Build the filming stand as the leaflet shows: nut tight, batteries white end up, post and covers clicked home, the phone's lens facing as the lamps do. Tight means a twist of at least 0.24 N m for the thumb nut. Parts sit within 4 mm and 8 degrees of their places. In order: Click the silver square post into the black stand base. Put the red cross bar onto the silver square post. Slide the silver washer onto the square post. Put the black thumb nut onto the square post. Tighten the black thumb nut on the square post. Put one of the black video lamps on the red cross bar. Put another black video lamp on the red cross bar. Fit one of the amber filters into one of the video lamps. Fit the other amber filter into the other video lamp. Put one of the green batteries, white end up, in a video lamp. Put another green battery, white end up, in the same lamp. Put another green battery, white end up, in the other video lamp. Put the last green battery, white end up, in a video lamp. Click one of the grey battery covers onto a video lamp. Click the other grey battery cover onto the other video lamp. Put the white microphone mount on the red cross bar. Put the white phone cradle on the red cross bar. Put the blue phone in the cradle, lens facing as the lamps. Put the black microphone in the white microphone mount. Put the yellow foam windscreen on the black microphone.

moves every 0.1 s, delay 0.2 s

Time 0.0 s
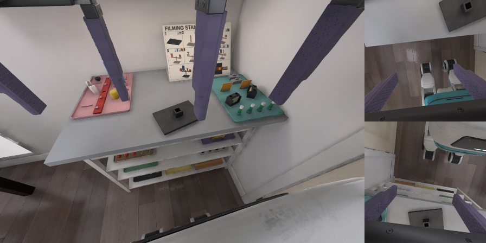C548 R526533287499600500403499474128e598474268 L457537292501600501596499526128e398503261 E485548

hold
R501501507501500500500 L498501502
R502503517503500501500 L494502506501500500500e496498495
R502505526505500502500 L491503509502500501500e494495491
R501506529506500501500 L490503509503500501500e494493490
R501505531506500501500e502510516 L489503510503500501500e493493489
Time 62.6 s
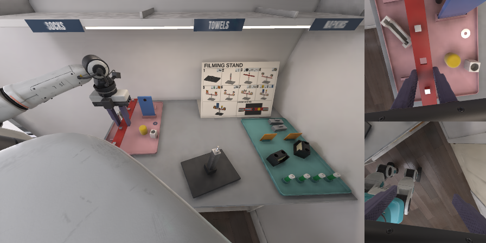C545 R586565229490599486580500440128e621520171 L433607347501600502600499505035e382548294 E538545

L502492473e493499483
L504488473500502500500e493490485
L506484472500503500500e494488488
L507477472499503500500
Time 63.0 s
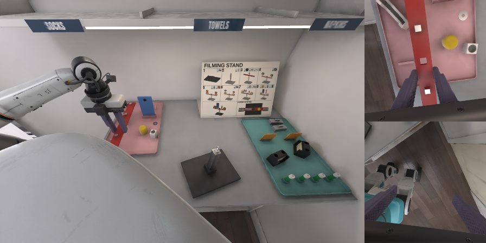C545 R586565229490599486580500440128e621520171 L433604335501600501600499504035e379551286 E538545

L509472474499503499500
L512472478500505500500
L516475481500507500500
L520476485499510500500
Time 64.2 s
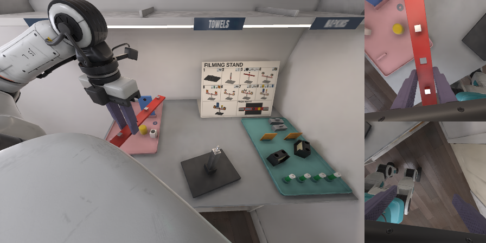C545 R586565229490599486580500440128e620519171 L461576314500600501591500459035e390536309 E538545

L535500491500514499500
L537500492500513499500
L538500492500513500500
L538498492500513500500e541483521
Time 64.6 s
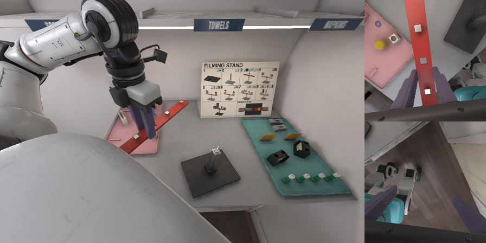C545 R586565229490599486580500440128e621519171 L476576310501600500579500439035e404529322 E538545

L538498491500513499500
L537499490501512498500
L536500489500512499500
L534500491500512499500e538491508
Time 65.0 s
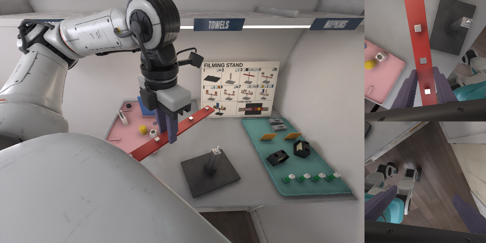C545 R586565229490599486580500440128e620519171 L493575306500600500566500425035e423521332 E538545

L531501494500511499500
L528501494500511499500
L526501494500510499500
L526500493501509499500
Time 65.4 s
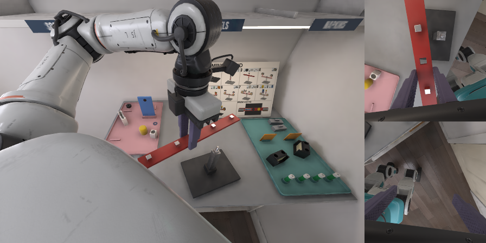C545 R586566229490599486580500440128e620520171 L508576302500600499551499414035e440518336 E538545

L525501493501509499500e526496499
L522504494500508499500
L518507496500506500500
L510505497500504500500
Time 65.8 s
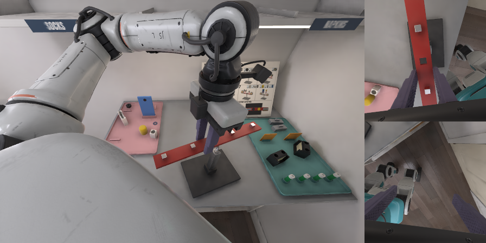C545 R586565229490599486580500440128e620519171 L519577300501600500538500408035e454517337 E538545

L503501499
hold
hold
hold
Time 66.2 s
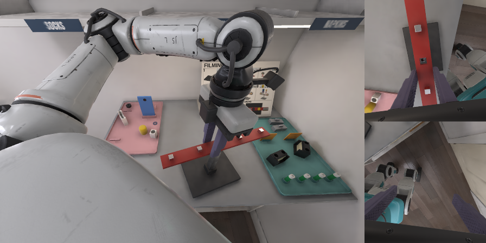C545 R586565229490599486580500440128e620519171 L523579299500600500533500406035e459518336 E538545

L500500500
L499501500
L499503500
L499504500
L499504500
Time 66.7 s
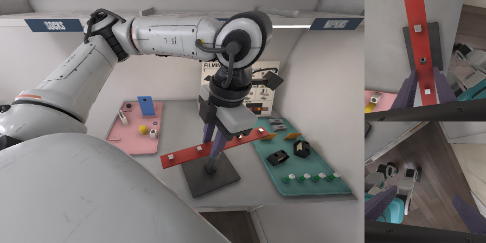C545 R586565229490599486580500440128e620519171 L522579299500600500533500406035e459518336 E538545

L500503500
L500503500
L500504500
L500504501
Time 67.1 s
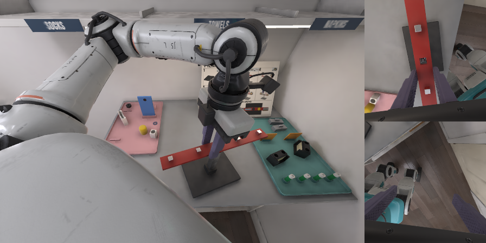C545 R586565229490599486580500440128e620519171 L522581299500600500534500406035e459519337 E538545

L500503501
L500503500
L500504500
L500504500
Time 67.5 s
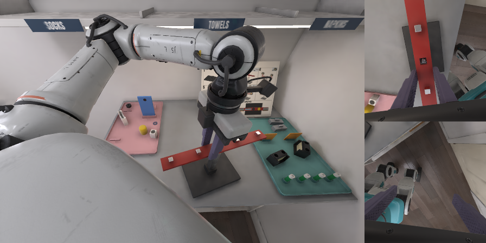C545 R586565229490599486580500440128e620519171 L522583299500600500534500406035e458520337 E538545

hold
L501500500
hold
hold
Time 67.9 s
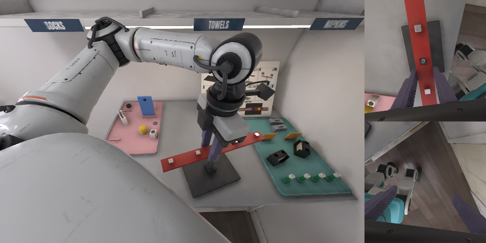C545 R586565229490599486580500440128e620519171 L522585299500600500534500406035e458521337 E538545

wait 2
L500500500
hold
L500501500
hold
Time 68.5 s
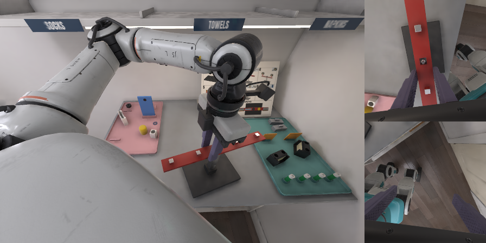C545 R586565229490599486580500440128e620519171 L522585299500600500533500406035e459521337 E538545

L500501500
hold
L499500500
L500501500
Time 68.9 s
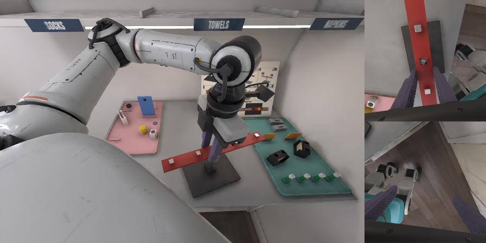C545 R586565229490599486580500440128e620519171 L522586299500600500534500406035e459521337 E538545

hold
L500501500
L500501500
L500501500
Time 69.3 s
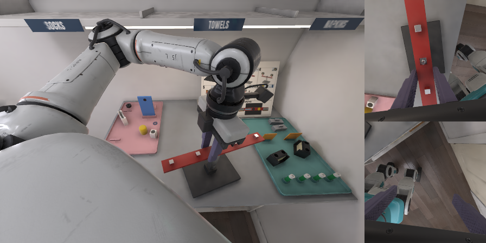C545 R586565229490599486580500440128e620519171 L522587299500600500534500406035e459522337 E538545

L500501499
L500502499
L500503500500500500500
L500499500
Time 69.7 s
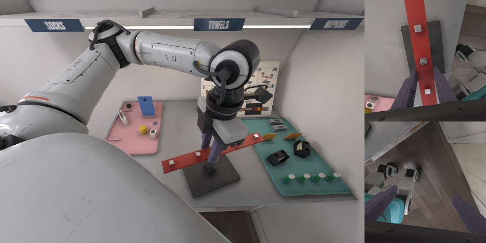C545 R586565229490599486580500440128e621519171 L522587299501600500534500406035e459522337 E538545

hold
hold
hold
hold
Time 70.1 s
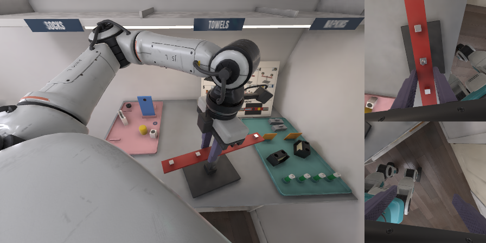C545 R586565229490599486580500440128e620519171 L522587299500600500534500406035e459522337 E538545

hold
L500500500500500500515
hold
hold
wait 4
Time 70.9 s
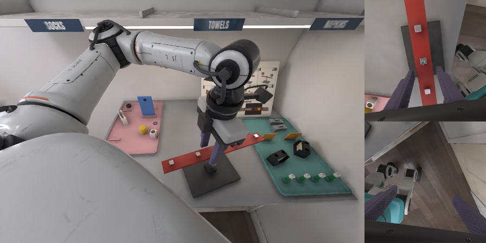C545 R586565229490599486580500440128e620519171 L522587299500600500534500406050e459522337 E538545

hold
L501488500
L501476500
L501473499
L500475500
L498484501500497500500
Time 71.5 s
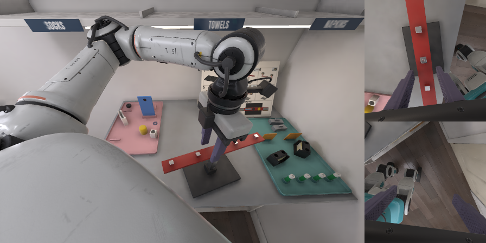C545 R586565229490599486580500440128e620519171 L523582299501600500534500406050e459520337 E538545

L496494502500493499500
L492499506500490499500
L487500511501489499500
L480502515501488499500
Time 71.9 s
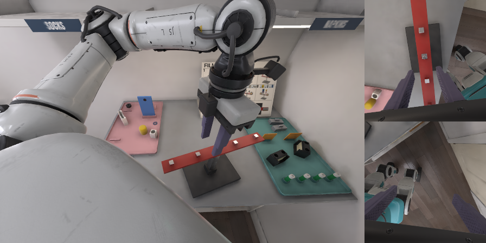C545 R586565229490599486580500440128e620519171 L522575299501600500538499408050e457517336 E538545

L475503518500487499500e465503500
L471503521500486499500
L469502524501486499500
L468502525501486499500
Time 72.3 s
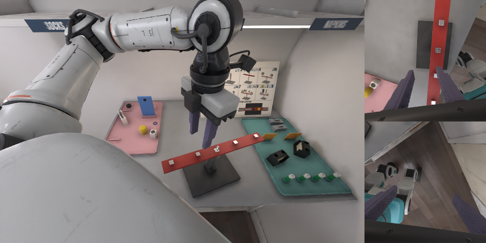C545 R586566229490599486580500440128e620520171 L514576306503600501555499416050e445518337 E538545

L468502526501486500500
L470503525501486500500
L473504524501486500500
L474508523500485500500
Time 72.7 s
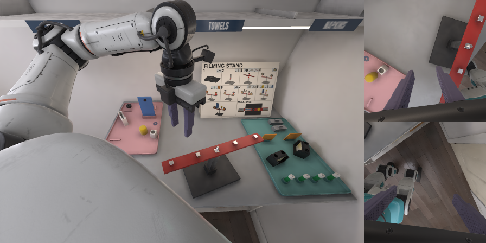C545 R586566229490599486580500440128e621520171 L500577317505600503572499430050e426523334 E538545

L474512523500485500490
L475516523500485501500
L476519522500485501480
L477521522501485500500
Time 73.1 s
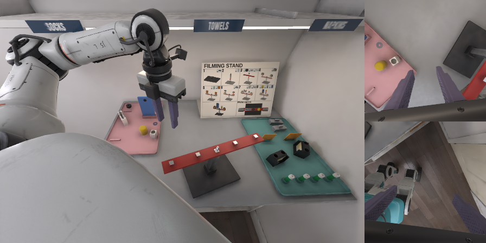C545 R586566229490599486580500440128e620520171 L487580327505600504585498448050e412529328 E538545

L478522523501485500500
L479522523500485500500
L481521522500486500500
L483519524500488501500
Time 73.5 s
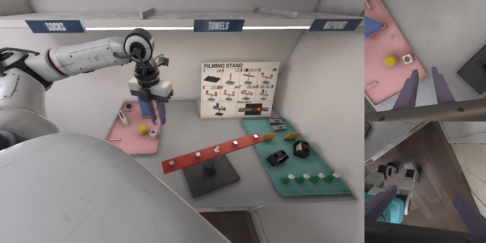C545 R586566229490599486580500440128e621520171 L477590337503600505595498469030e403534322 E538545

L485517526500489501500
L486516528499491500500
L487514530499492500500
L490514530499493500500
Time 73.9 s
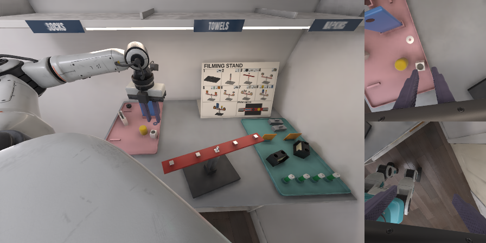C545 R586566229490599486580500440128e620520171 L469598347502600504599499488030e399536319 E538545

L492515527499494500500
L494516522499494500500
L495517517499495500500
L497520513500497500500
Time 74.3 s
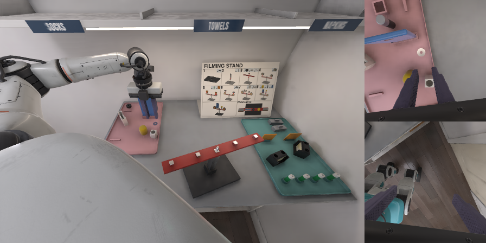C545 R586566229490599486580500440128e620520171 L464605360502600502600498499030e400537320 E538545

L499521510
L500522508
Re500501500 L500521507500499500500e506500505
L501513504
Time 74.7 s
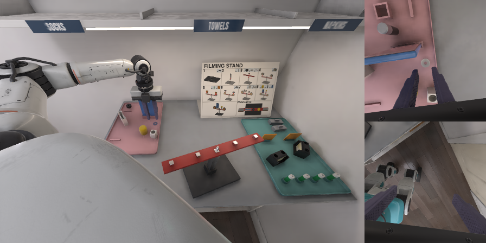C545 R586566229490599486580500440128e621520171 L463614366501600500600499504030e403538322 E538545

L501503502
hold
hold
hold
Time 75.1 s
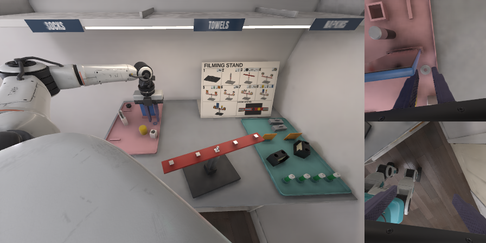C545 R586565229490599486580500440128e620520171 L463619368501600500600499505030e405538323 E538545

L500501500
L500503500
L500505499
L500505499
L500504499
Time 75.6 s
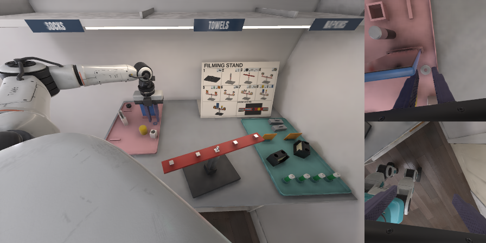C545 R586565229490599486580500440128e620520171 L463620368501600500600499505030e404538323 E538545

L499504500
L499504500
L500504500
L500504499
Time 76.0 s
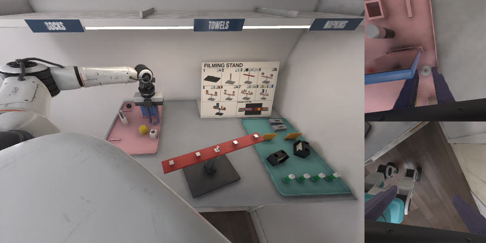C545 R586565229490599486580500440128e620520171 L463622368501600500600499505030e405538323 E538545

L500504499
L500503499
L500503500
L501504500
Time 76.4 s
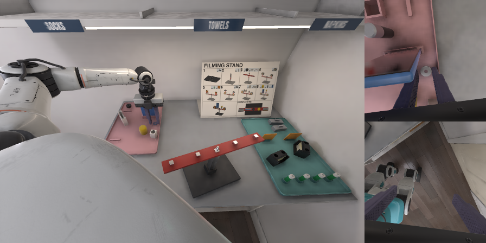C545 R586565229490599486580500440128e620520171 L463623368501600500600499505030e405539323 E538545

L501504499
L500504499
L500504499
L500500500
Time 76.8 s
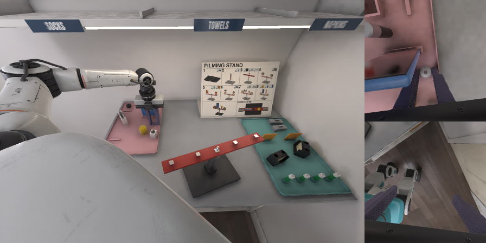C545 R586565229490599486580500440128e620520171 L463625367501600500600499505031e405539324 E538545

hold
hold
hold
hold
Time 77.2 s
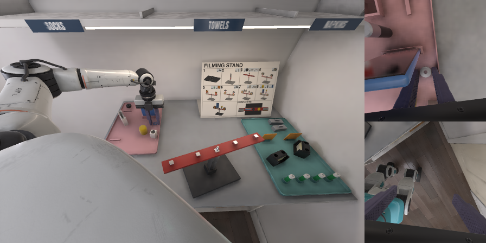C545 R586565229490599486580500440128e620520171 L463625367501600500600499505030e405539324 E538545

hold
L500500500500500500496
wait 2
L500500500500500500496
hold
L500500500500500500496
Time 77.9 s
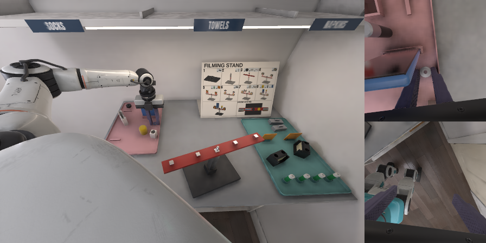C545 R586565229490599486580500440128e620520171 L463625367501600500600499505026e405539324 E538545

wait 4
L499495500
L499490500
L500487499
L500486499
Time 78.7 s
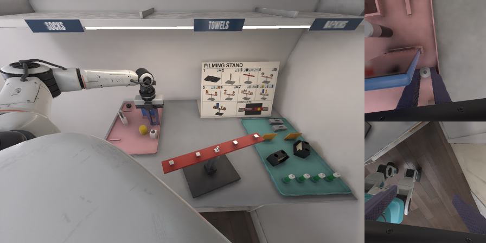C545 R586565229490599486580500440128e620520171 L463624367501600500600499505023e405539323 E538545

L500485500
L501485500
L500487499
L499489498
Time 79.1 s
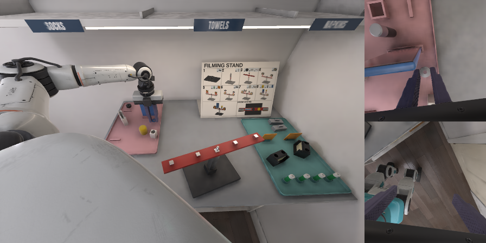C545 R586565229490599486580500440128e620520171 L463618367501600501600499505023e404538323 E538545

L499494499
L500498500
hold
hold
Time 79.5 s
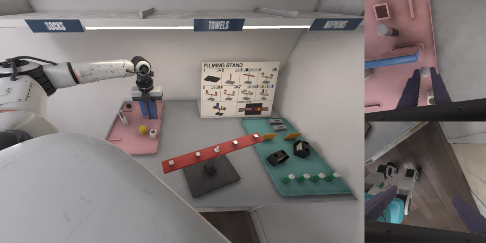C545 R586565229490599486580500440128e620520171 L463613367501600501600499505023e403537322 E538545

L502495495500501500500
L505490489
L506486485500501501500
L507485484
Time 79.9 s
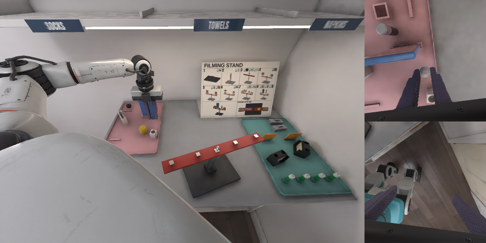C545 R586565229490599486580500440128e620520171 L464612365501600501600499504023e403537322 E538545

L509483484500502500500
L510481483
L513479483499502500500
L515478483499503500500
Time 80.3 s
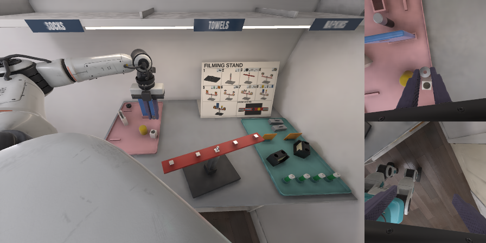C545 R586565229490599486580500440128e620520171 L467605358501600501600499502023e402536321 E538545

L516479482500504500500
L516479481500504500500
L518480481499503500500
L520482481499503500500
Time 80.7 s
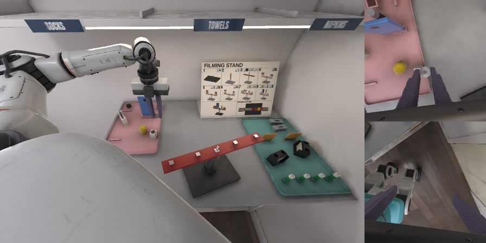C545 R586565229490599486580500440128e620520171 L474595350501600501600499498023e404535323 E538545

L521482479500504500500e515490509
L522482478500504500500
L523484478499504500500
L524488478499504500500
